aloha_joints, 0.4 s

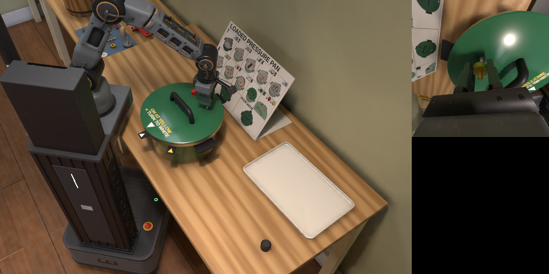R joints 86 21 108 0 51 -165, 94 -430 214, 0 0 -100, -98 19 0, 27. Torso joints 543. Base. Camera -929 -616 1254, 63 12 -77, 18 -98 0
[1.493, 0.371, 1.883, 0.002, 0.885, -2.878, 0.28, 0.543, 0.000, 0.000, 0.000]

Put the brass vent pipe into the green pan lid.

[1.500, 0.400, 1.893, 0.003, 0.846, -2.885, 0.00, 0.543, 0.000, 0.000, 0.000]
